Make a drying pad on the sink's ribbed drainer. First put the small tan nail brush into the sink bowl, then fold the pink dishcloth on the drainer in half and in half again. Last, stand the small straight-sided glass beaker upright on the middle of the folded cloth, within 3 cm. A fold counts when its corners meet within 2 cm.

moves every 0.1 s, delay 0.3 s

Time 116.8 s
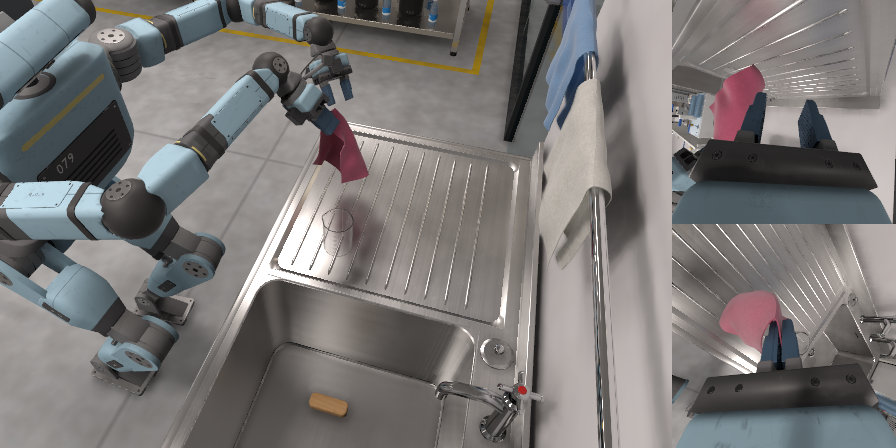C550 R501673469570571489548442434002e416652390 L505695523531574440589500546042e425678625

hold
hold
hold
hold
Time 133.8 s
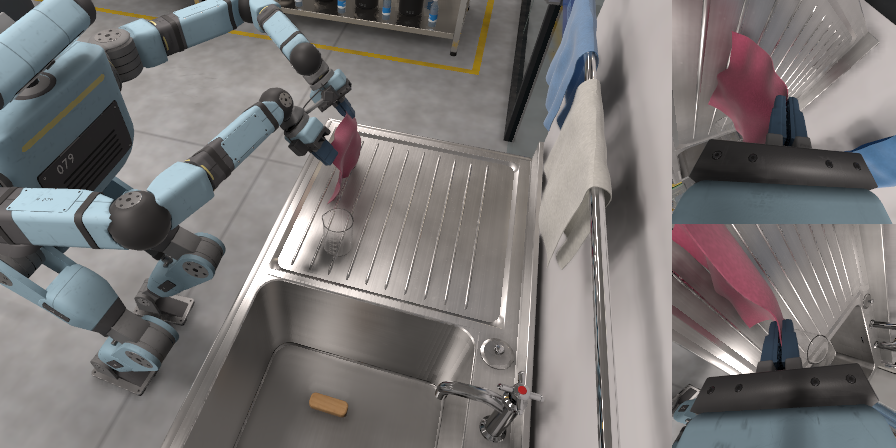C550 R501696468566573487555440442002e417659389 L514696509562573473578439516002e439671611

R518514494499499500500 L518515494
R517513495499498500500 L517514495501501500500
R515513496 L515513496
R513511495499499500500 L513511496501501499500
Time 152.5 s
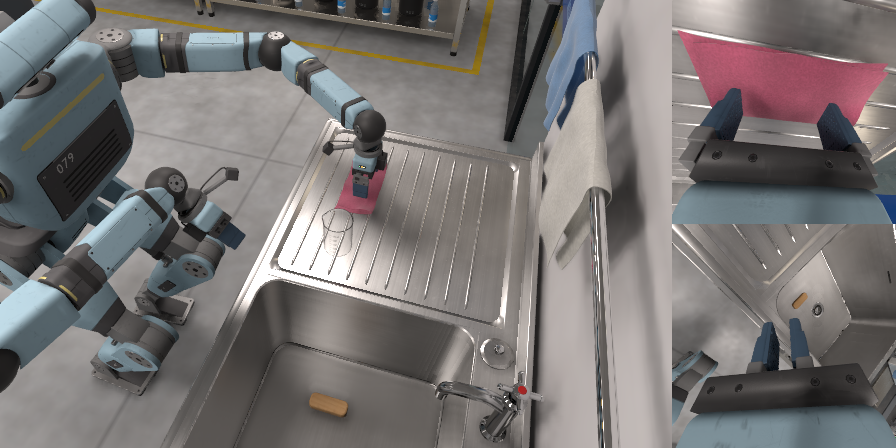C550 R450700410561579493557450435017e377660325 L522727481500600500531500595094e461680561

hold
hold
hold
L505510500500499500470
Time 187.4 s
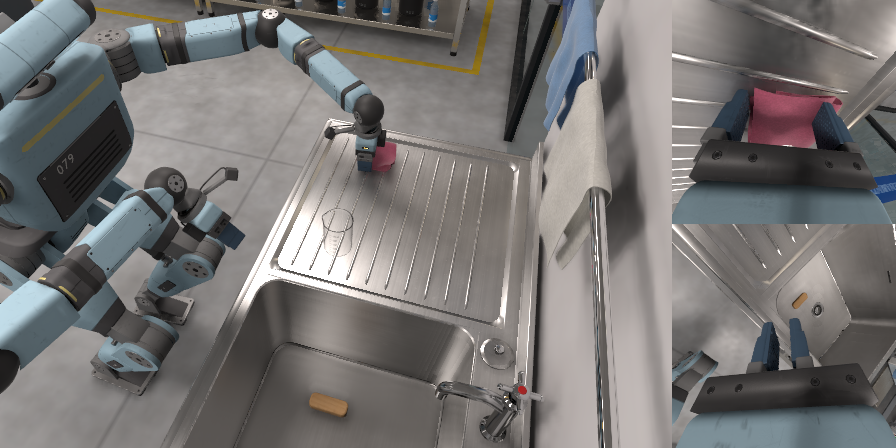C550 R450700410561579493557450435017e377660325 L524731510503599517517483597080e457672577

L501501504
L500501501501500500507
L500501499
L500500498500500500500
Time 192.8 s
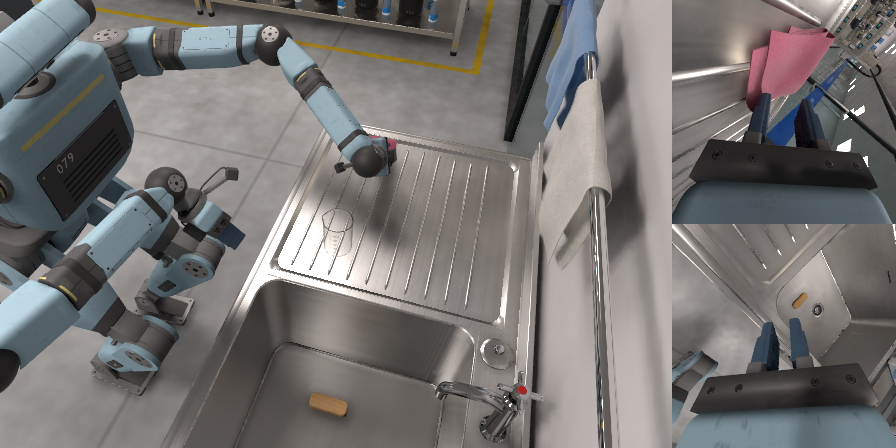C550 R450700410561579493557450435017e377660325 L535723506531554578488421560032e462665543

L495498486501508503512
L496499488502511504500
L497500489502513504504
L498501492501508503500
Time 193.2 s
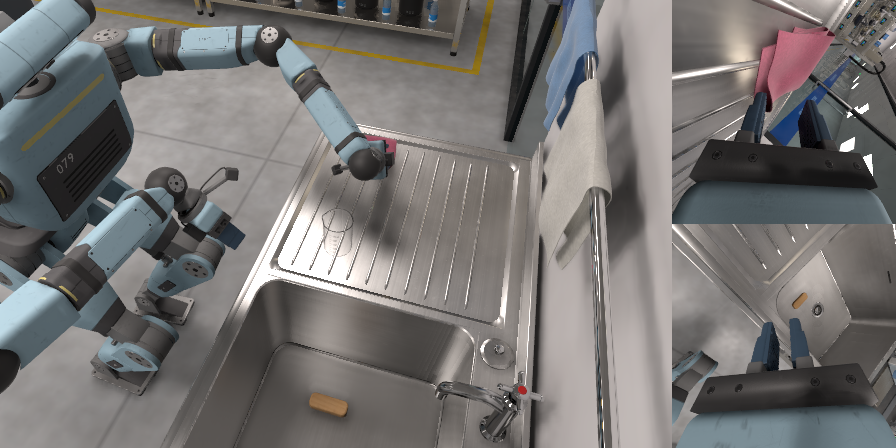C550 R450700410561579493557450435017e377660325 L534723501533555577493420560052e462665541

L499501496501503501500
Le500498497
hold
L499500499
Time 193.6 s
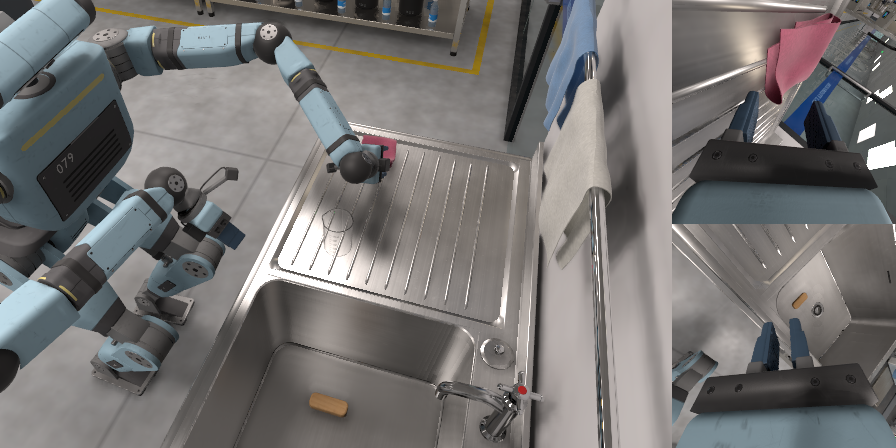C550 R450700410561579493557450435017e377660325 L532723497541555573505419558058e462663542

hold
hold
hold
L502500500497505498496
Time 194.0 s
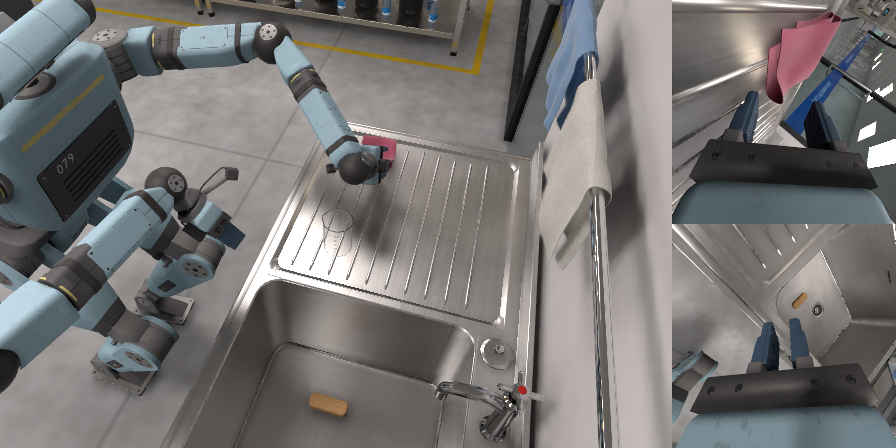C550 R450700410561579493557450435017e377660325 L532723496541554573505418558058e462662541

L504500500494510496492
L504499501493512495500
L504499501493512496496
L505500501493512497500
L506501502493512498496e498495521
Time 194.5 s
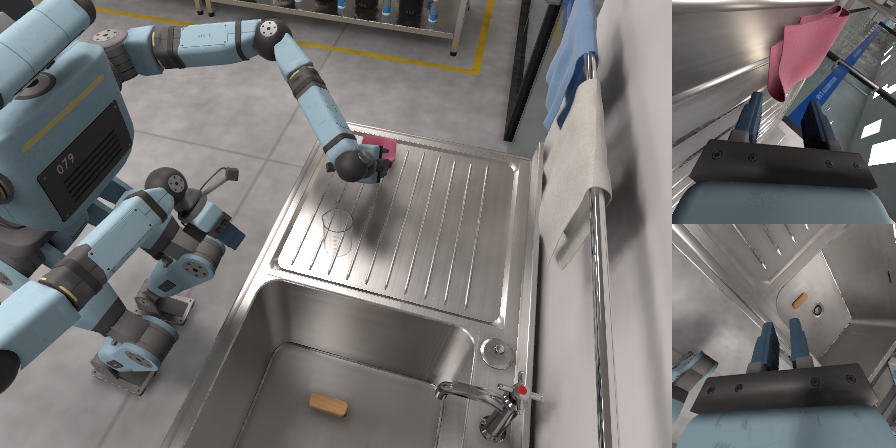C550 R450700410561579493557450435017e377660325 L533723496548556567507421561050e462661545

L507501502493512498500e497494521
L506501503493512498500
L505501506495507499500
L504502508
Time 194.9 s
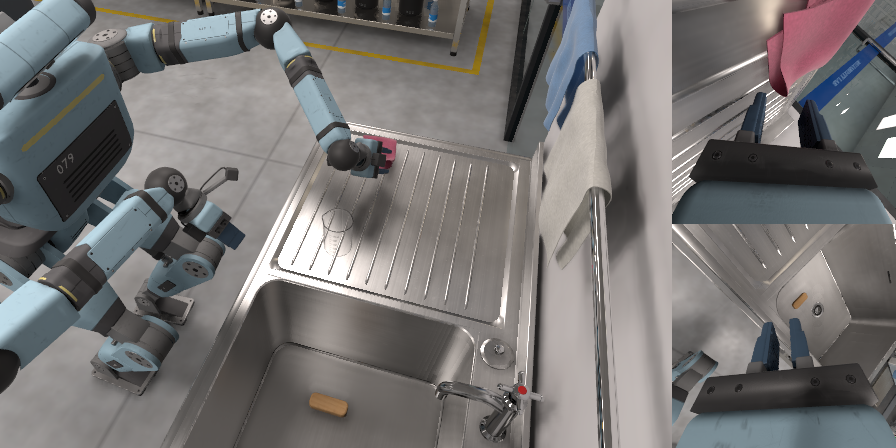C550 R450700410561579493557450435017e377660325 L535723497562560551515427567042e461659555

L503503508
L503502508
L502501508
L502501507
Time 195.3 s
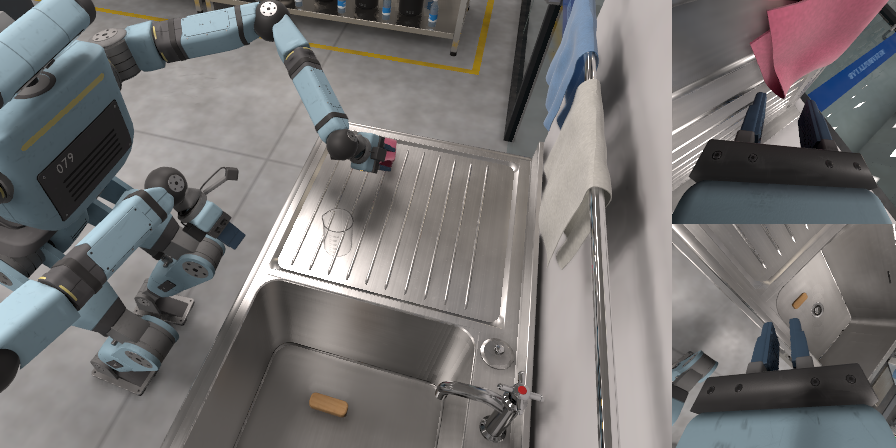C550 R450700411561579493557450435017e377660325 L538723499568562539521432570042e460659562

hold
hold
hold
L502500502
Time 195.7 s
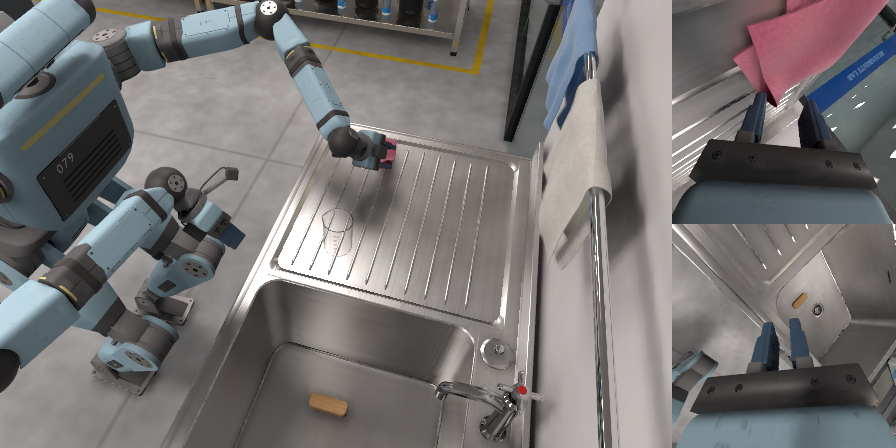C550 R450700410561579493557450435017e377660325 L539724503568562539521432570042e460659565

L504500504500501500494
L504501505
L503501503500500500482
L502502501
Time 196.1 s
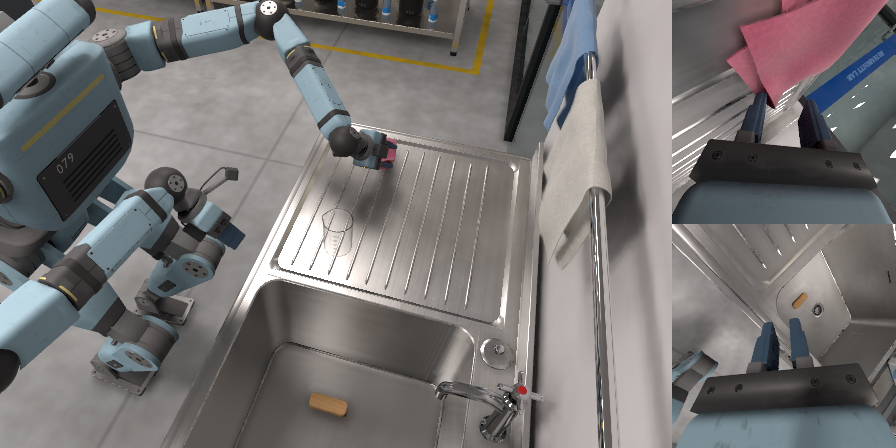C550 R450700410561579493557450435017e377660325 L539724503568562539521432570042e460659565

L501503499500500500489
L500504497
L499505495
L499504496
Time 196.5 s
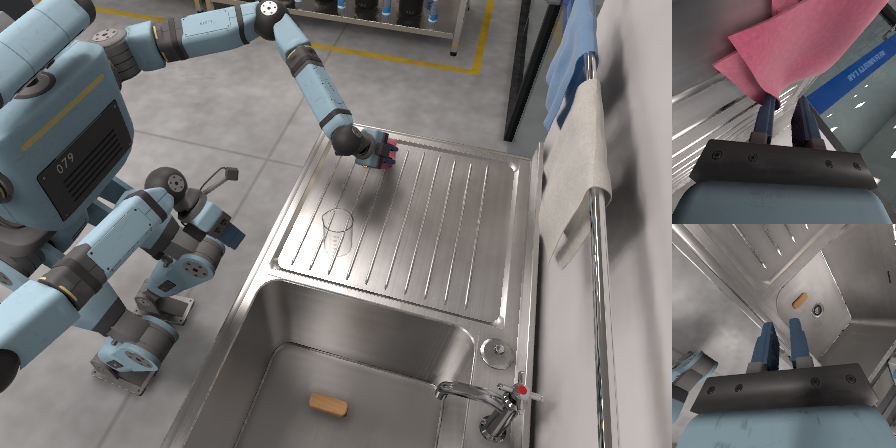C550 R450700410561579493557450435017e377660325 L541725504568562539522432570014e459660566

hold
hold
L500500501500500500487
hold
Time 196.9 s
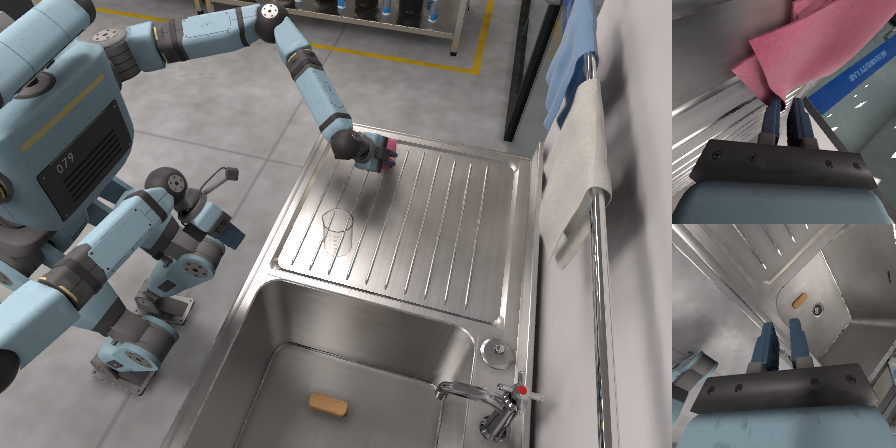C550 R450700410561579493557450435017e377660325 L540727503568562539522432570013e460661564

L500500500
hold
hold
hold
hold
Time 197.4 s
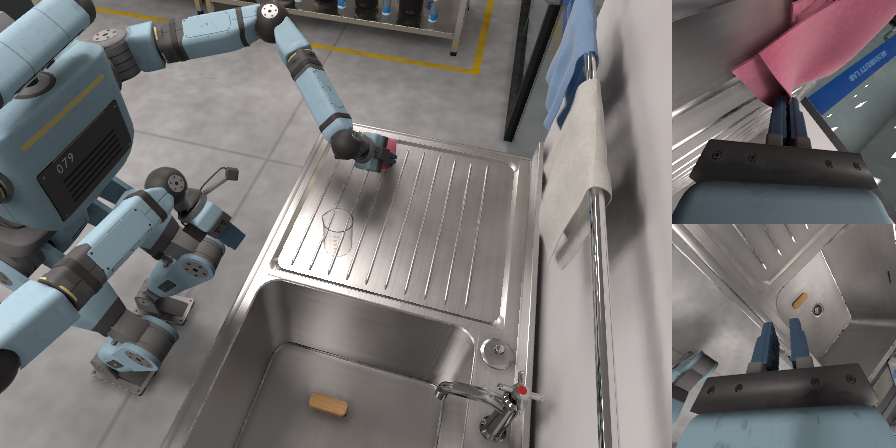C550 R450700410561579493557450435017e377660325 L540727503568562539522432570002e460661564

L500491502497500501500e498492505
L501482505494500502500
L502480507492500502500
L503482509490500503500
L504484512486500505500
L505485515484500505500
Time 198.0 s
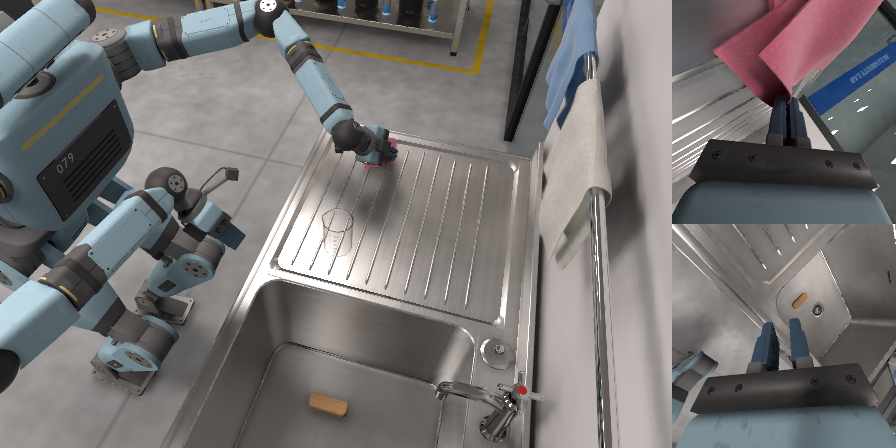C550 R450700410561579493557450435017e377660325 L540723504567564536523435573002e459658567

L505487516483500505500
L505490516482500505500e490503528
L505493516482500505500e490504526
L505495515483500506500e491505522
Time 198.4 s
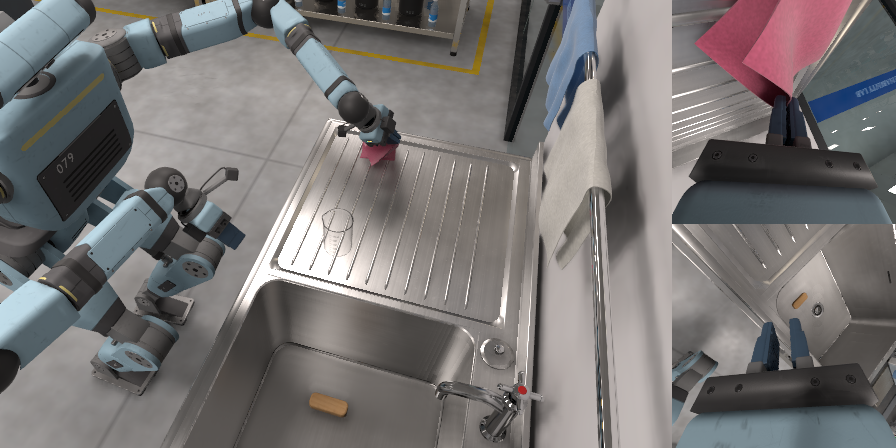C550 R450700410561579493557450435017e377660325 L542714510562575520526455585002e456658578

L504497514483500506500
L504497514483500505500
L504497514483500505500
L504496513484500505500
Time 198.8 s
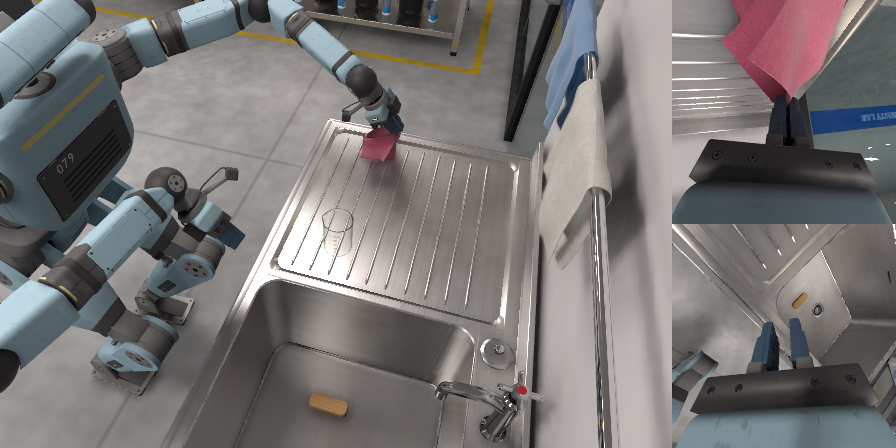C550 R450700410561579493557450435017e377660325 L545711517556583499529482594002e452659589

L503498508490500503500
hold
L500500500
hold
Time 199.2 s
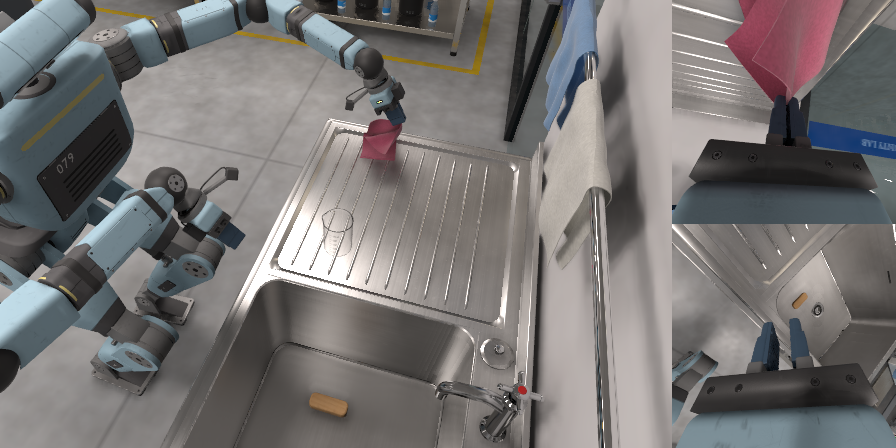C550 R450700410561579493557450435017e377660325 L546710523549584478529507595002e448664597

hold
hold
hold
hold
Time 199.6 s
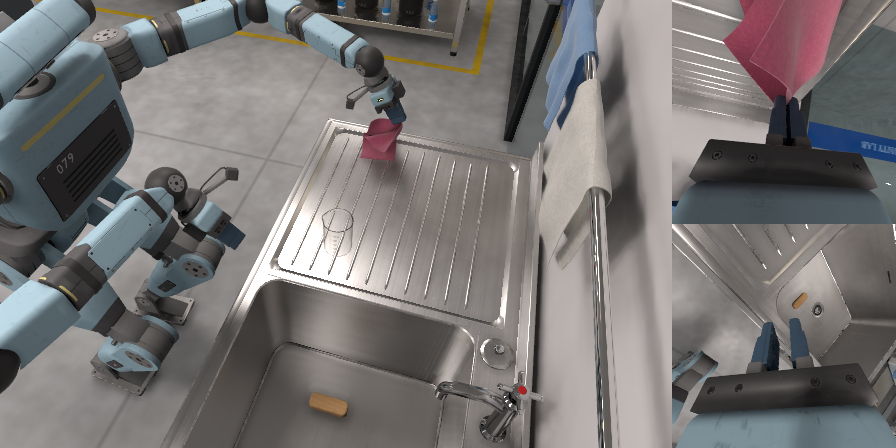C550 R450700411561579493557450435017e377660325 L546710523549584477529509595002e447665598

hold
hold
hold
L502502505493500502500
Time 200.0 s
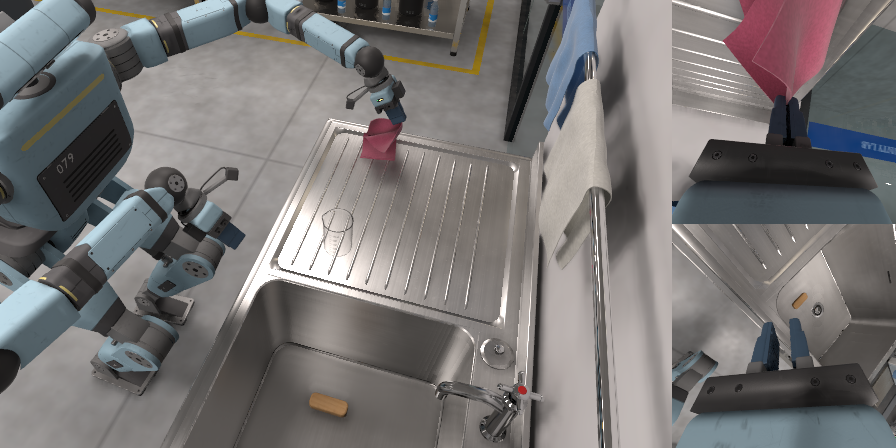C550 R450700410561579493557450435017e377660325 L546710523549584477529508595002e447665598

L504504511486500504500
L504506514484501505500
L504505514484500505500
L504504512484500505500e494512509
L504505513484500505500e495511508
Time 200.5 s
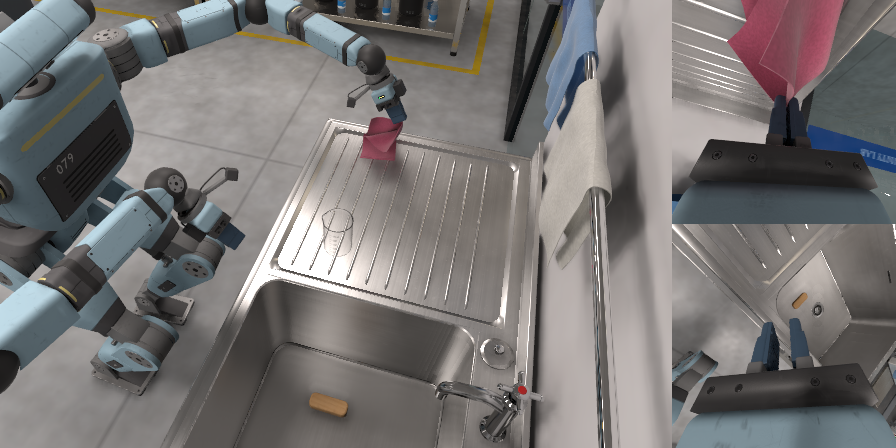C550 R450700410561579493557450435017e377660325 L547711525547583469529519594002e446667600

L504506512484500505500
L504508512484500505500
L504509513484500504500
L503510513484500504500
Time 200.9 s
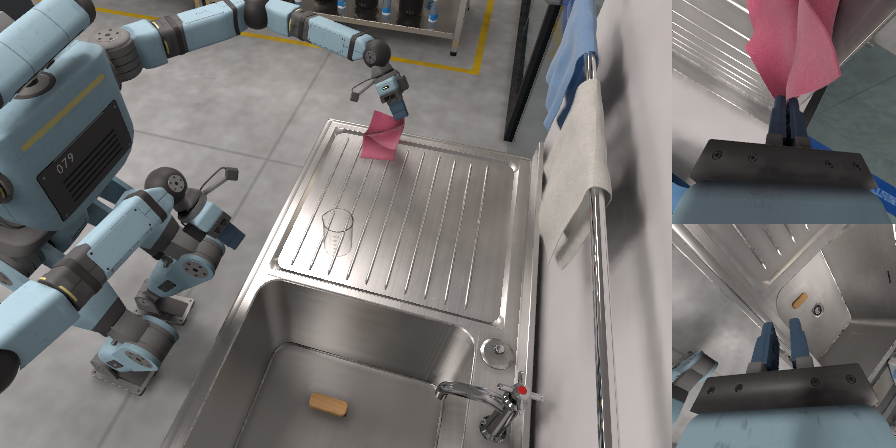C550 R450700410561579493557450435017e377660325 L549713531540576449526543586002e444673605

L503510512484500505500
L504511511484500505500
L504512510485500504500
L503513510486500504500
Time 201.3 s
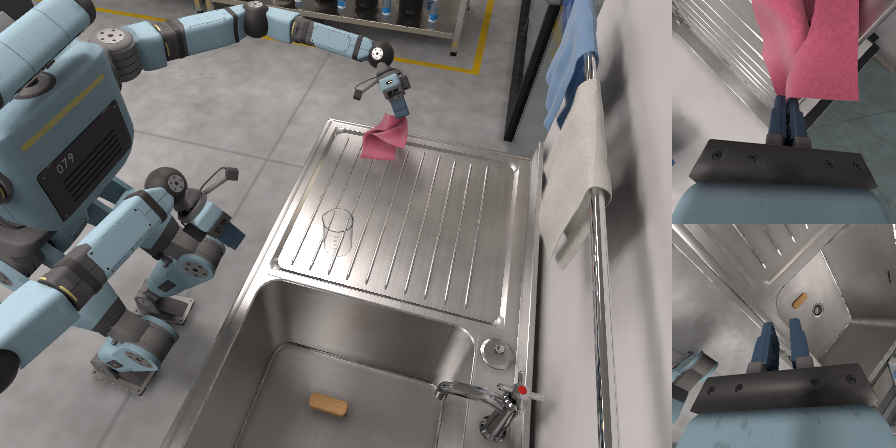C550 R450700410561579493557450435017e377660325 L550717536535564432522565573002e442682606

L503513511487500504500
L503512509489500504500
L502508505493500502500
hold
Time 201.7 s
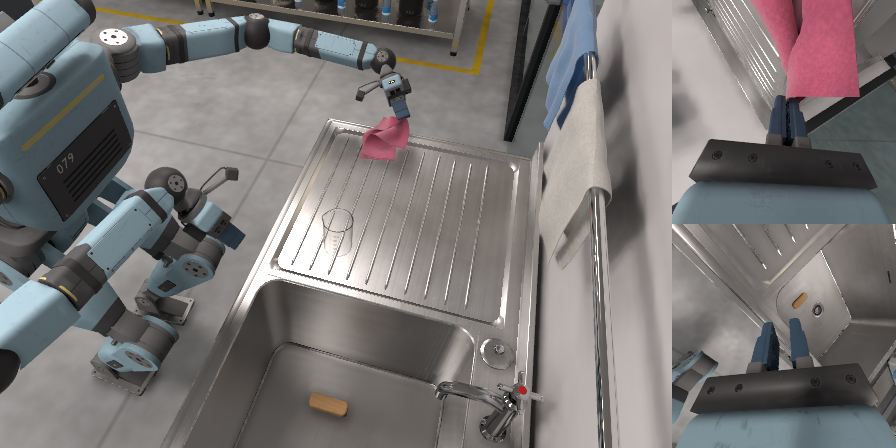C550 R450700410561579493557450435017e377660325 L552721541532551420518580558002e441691605

hold
hold
hold
L498504496498500501500
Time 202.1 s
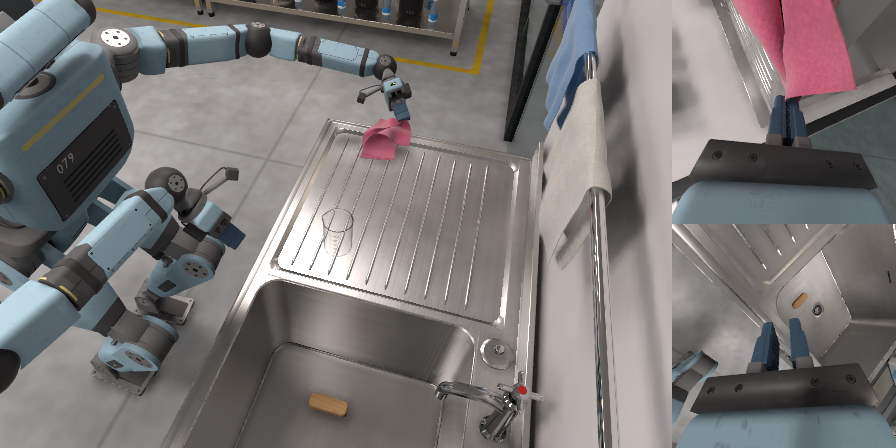C550 R450700410561579493557450435017e377660325 L553725544529541414514588546002e442695603

L497507493497500501523
L498506495498500501500
hold
hold
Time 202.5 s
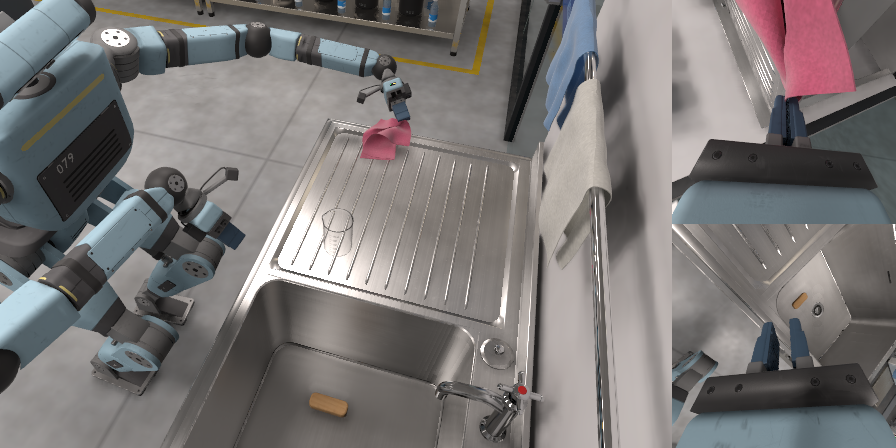C550 R450700410561579493557450435017e377660325 L553726543529540413514588545002e442696603

L500500500500500500525e499505499
L500503501
L501505504
L502503513e498507499
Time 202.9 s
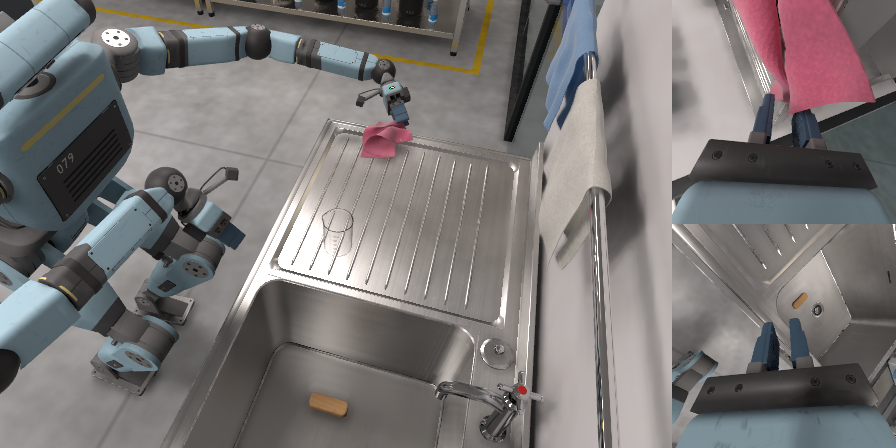C550 R450700410561579493557450435017e377660325 L552727542529539413513589544025e441697603

L501498521
L500486521506500498500
L499472516513500496500
L497461508517500495500
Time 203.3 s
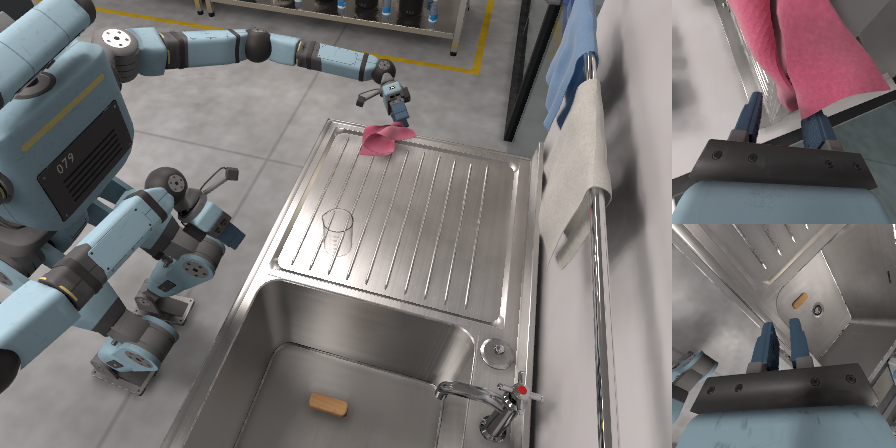C550 R450700410561579493557450435017e377660325 L552729544529539413513589544050e441700603

L494459500520501494500
L492469494523506497500e504467503
L490482489525511502500e513469490
L489489484526513505500
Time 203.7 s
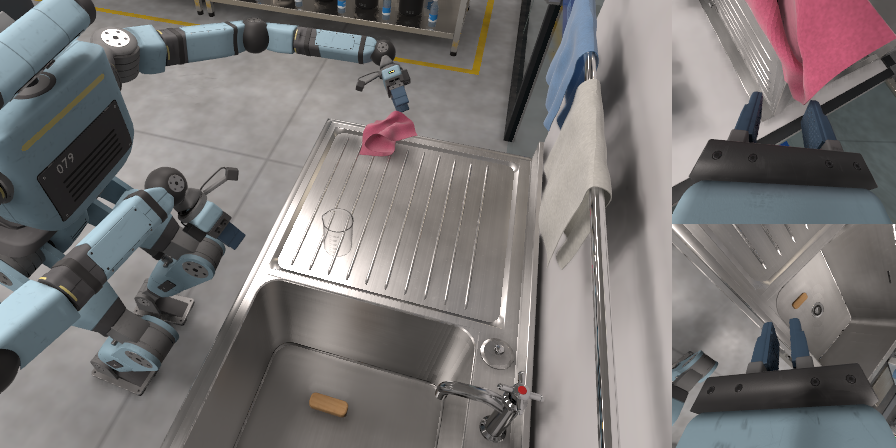C550 R450700410561579493557450435017e377660325 L552718552531551420518580558050e439692608

L488493482526514506500
L487495481526514506500
L487496480526514506500
L487497480526515506500
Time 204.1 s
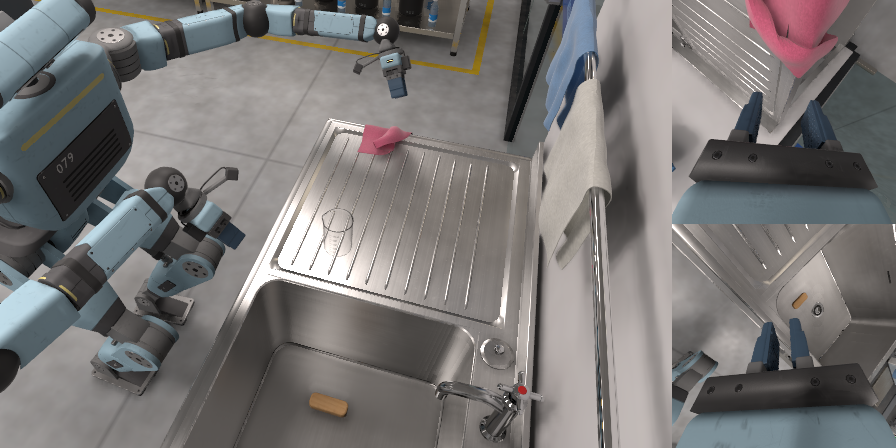C550 R450700411561579493557450435017e377660325 L548708548523574437526557578050e443679606

L487498479526514505500e516480470
L487500478526509502500e512481474
L487502476526504498500e509481477
L488505473526498493500e508482477
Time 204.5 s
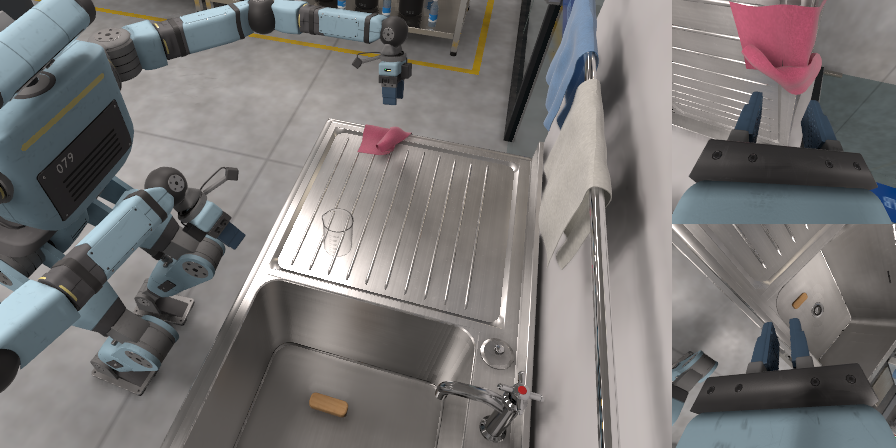C550 R450700410561579493557450435017e377660325 L542706539504596473543522587050e450671594

L488507471526494489500e508484475
L487510471526493487500
L488509471525493487500
L490508475522493489500
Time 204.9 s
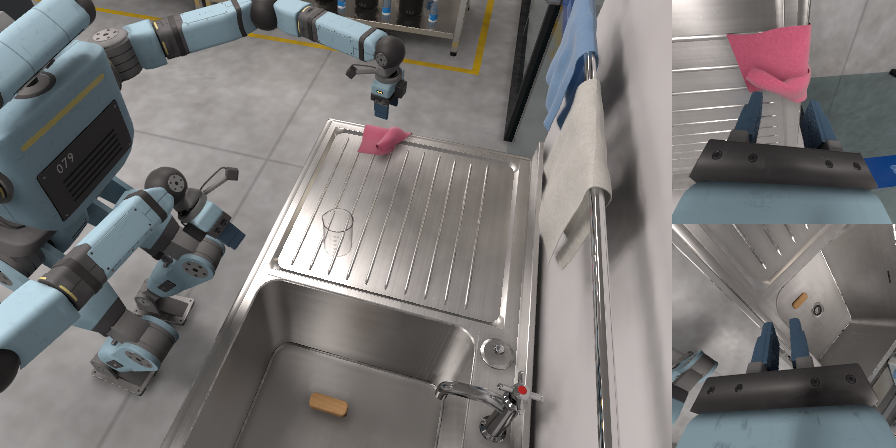C550 R450700410561579493557450435017e377660325 L536706528506599513548485586050e454662584

L492506480517495492500
L495504489509498496500
L498501497503499499500
hold
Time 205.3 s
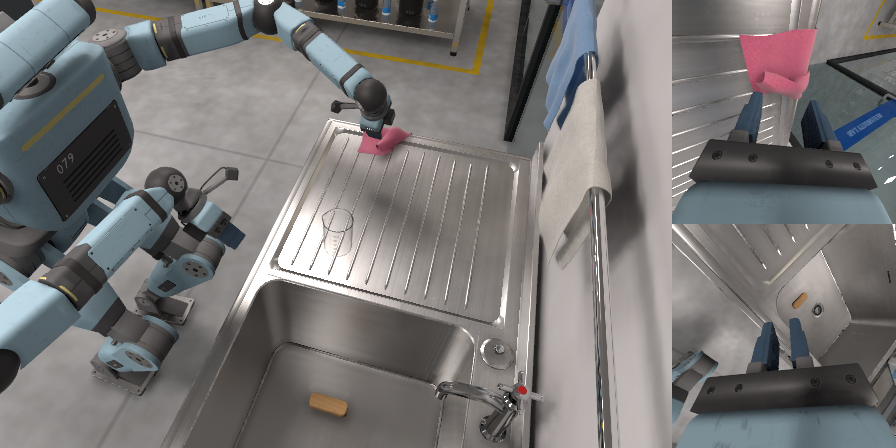C550 R450700410561579493557450435017e377660325 L531710516520584550532446578050e458659570

hold
L500502502498514504497
L501503506496527507493e493495527
L500502508495530508500
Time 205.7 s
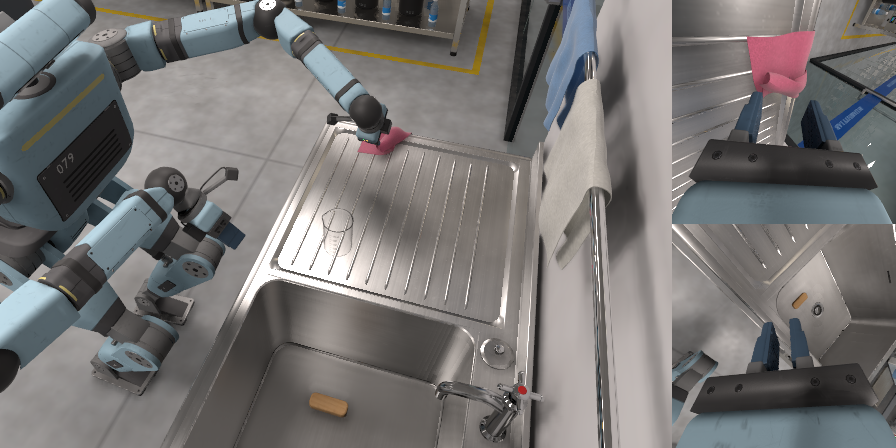C550 R450700410561579493557450435017e377660325 L530711513522579558528438573050e459659565

L499502507495531509497
L499503506495531509500
L499504507495531508497
L499503507495531508500e489502527
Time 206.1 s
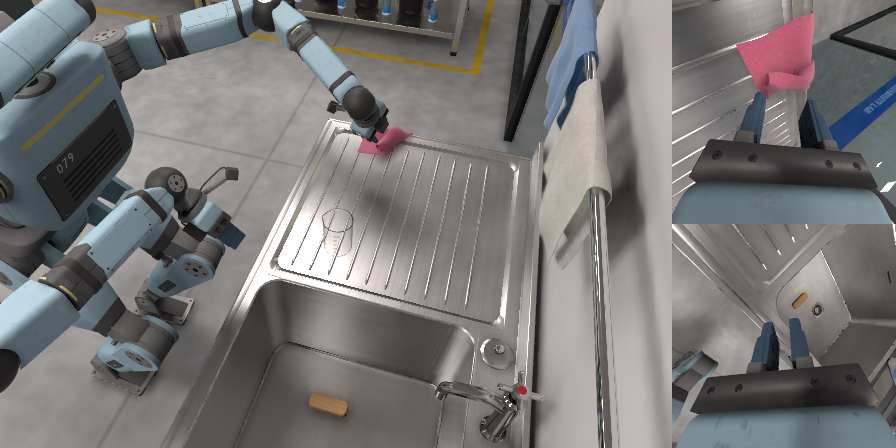C550 R450700411561579493557450435017e377660325 L530712515532583545556445562043e457657574

L498503506496531508496e490502523
L498502506496531508500e490505522
L498503507495531509497e491508520
L497503507495531509500e492508517
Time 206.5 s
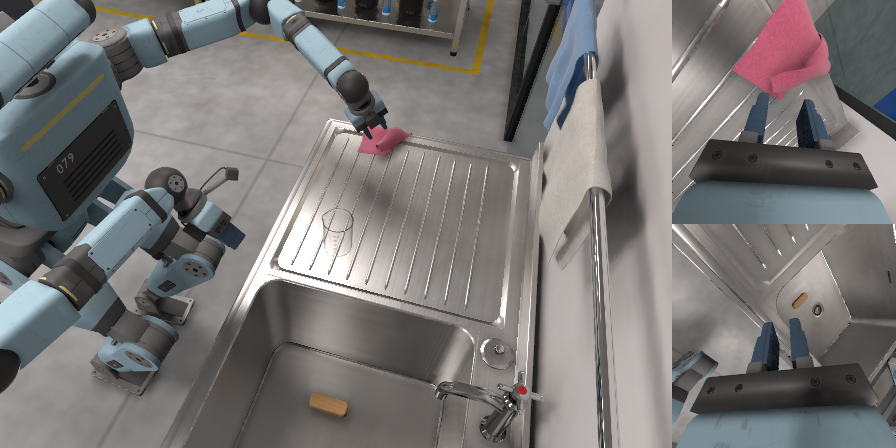C550 R450700410561579493557450435017e377660325 L529713518537590525583456536037e452659587

L497502506496529507500e494508513
L499500503497517504500e496503507
L500501501499505502500
L500500500
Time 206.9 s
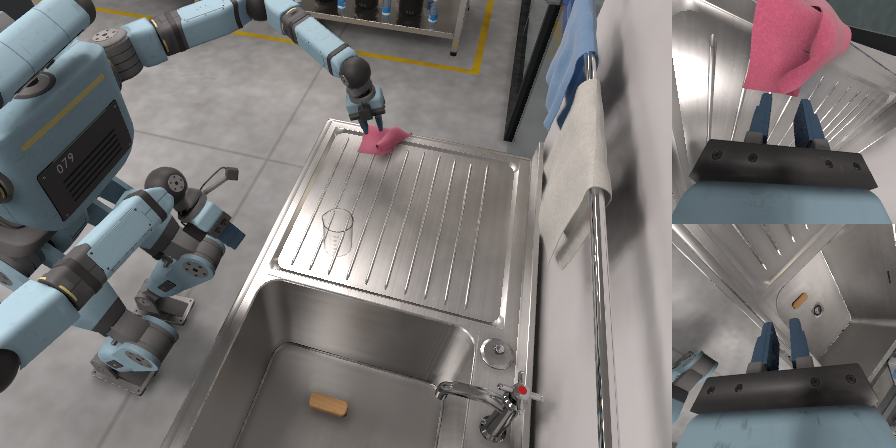C550 R450700411561579493557450435017e377660325 L528715521529596499595471489030e448662596

hold
L499501501500500500488
L497509503
L495518506500500500479
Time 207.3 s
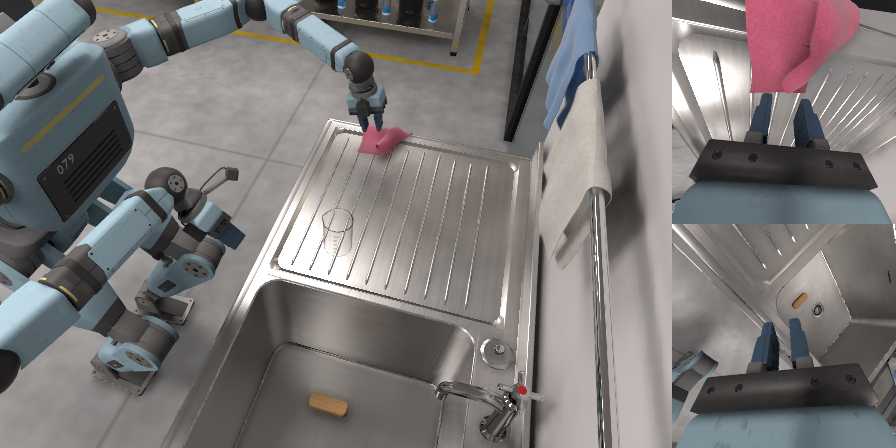C550 R450700410561579493557450435017e377660325 L528715522524597492593474475030e447663598

L495522507
L496523507
L499524504
L502524501
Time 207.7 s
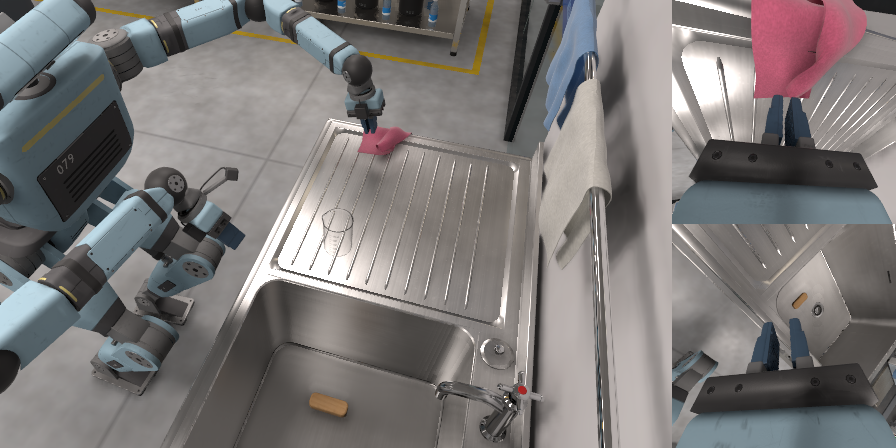C550 R450700410561579493557450435017e377660325 L527719523524597492593474475005e447664599

L502519499
L501512500500500500504
L500505501500500500504
hold
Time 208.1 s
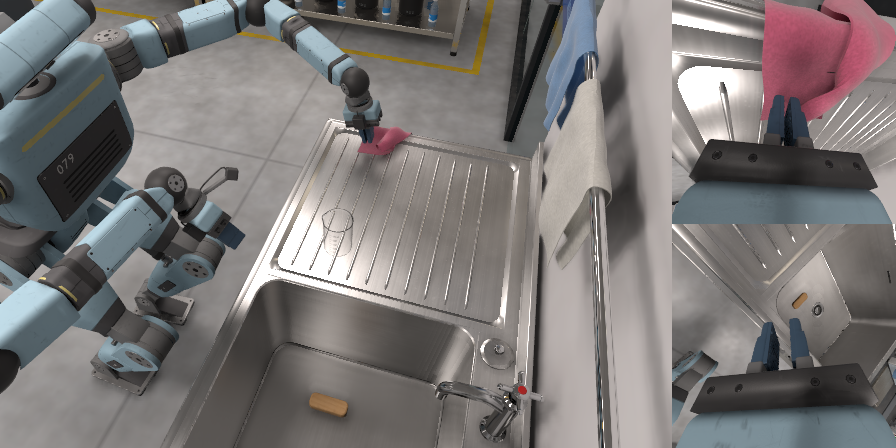C550 R450700410561579493557450435017e377660325 L526729525524597492593474475005e446669600

hold
hold
L500504500500500500500
L500504500500500500503
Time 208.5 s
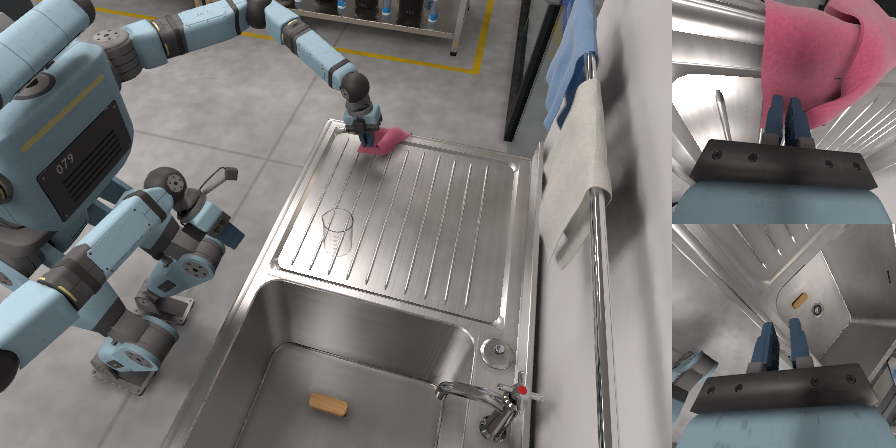C550 R450700410561579493557450435017e377660325 L526731525525597492593474475008e447670600

L500504501500500500503
L500505501500500500496
hold
hold
L495504498
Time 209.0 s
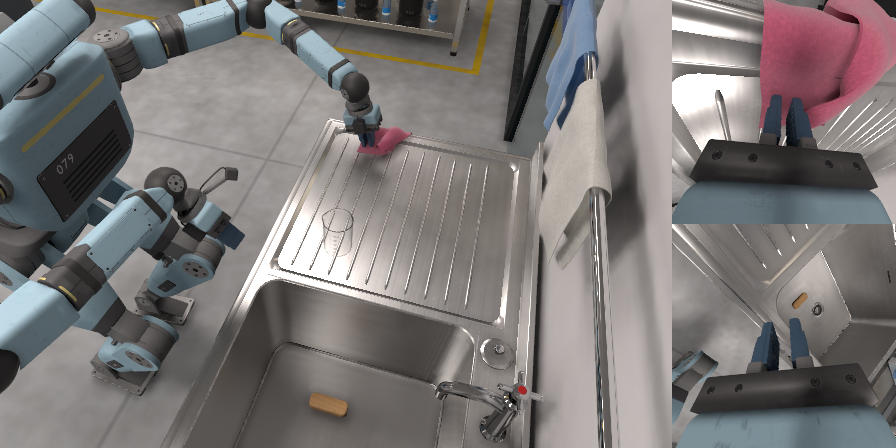C550 R450700410561579493557450435017e377660325 L526731525525596492593474475010e447670600

L490504495
L488504494500500501500e500497500
L488504494
L488504493
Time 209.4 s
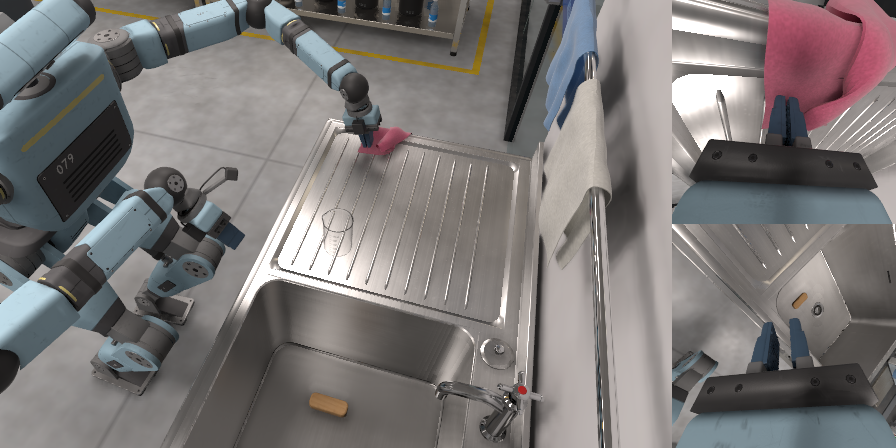C550 R450700410561579493557450435017e377660325 L525732524525596492593473475002e446670600

L488504494
L488504494
L488504493
L488504493
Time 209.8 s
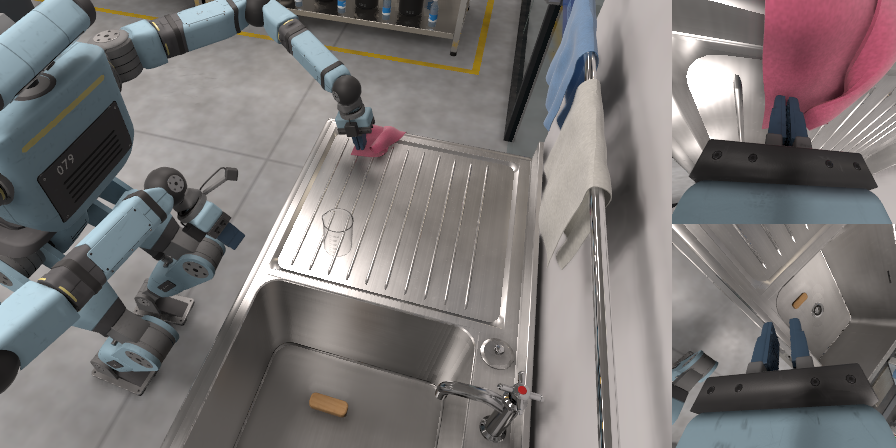C550 R450700410561579493557450435017e377661325 L520732522525596492593474475002e446669601

L489504494
L493504496
hold
hold
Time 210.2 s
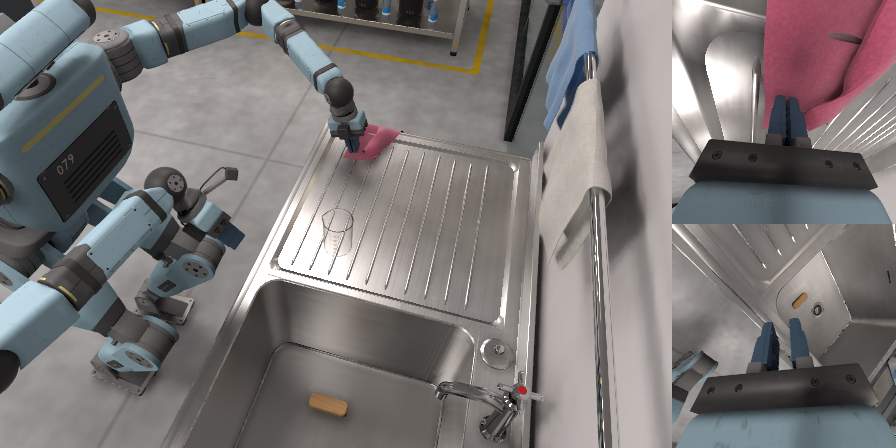C550 R450700410561579493557450435017e377661325 L515732519525596492593474475002e445669602

hold
hold
hold
hold
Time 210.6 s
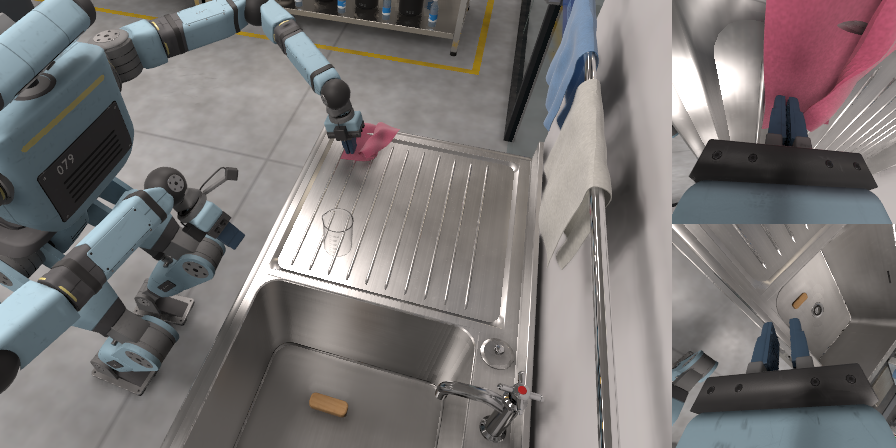C550 R450700410561579493557450435017e377661325 L513732518525597492593474475002e445669602

L503502499500500500515
L506501498500500500532
L508500498
L509499498500500500540
L508501498500500501526
L508502498500500501523
